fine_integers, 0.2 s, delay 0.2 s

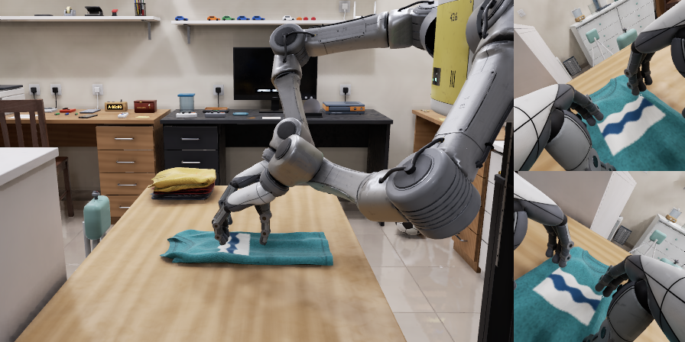R 576 -18 818, 3 18 -98, 99 12 5, 69, tips 12 8 134, 25 93 136, 7 93 136, -12 94 131. L 577 95 816, 2 -19 -98, -99 13 -5, 69, tips 12 -9 134, 25 -93 136, 7 -93 136, -12 -94 132. Base. Camera 528 1154 1222, 2 -97 -24, -100 -2 0
57580,-1828,81761,-20100,-22687,-2375,6869,1165,849,13433,2509,9336,13552,698,9339,13562,-1152,9429,13115,57653,9502,81626,19859,-22818,2368,6871,1166,-854,13438,2478,-9341,13559,691,-9349,13569,-1181,-9381,13162,0,0,0

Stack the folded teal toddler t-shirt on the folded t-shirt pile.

57603,-1439,79357,-20188,-22638,-2375,6860,1114,847,13427,2507,9354,13551,695,9356,13565,-1147,9395,13115,57603,9479,79405,19873,-22820,2380,6863,1113,-845,13433,2477,-9350,13559,690,-9358,13571,-1182,-9390,13163,-5,9,1
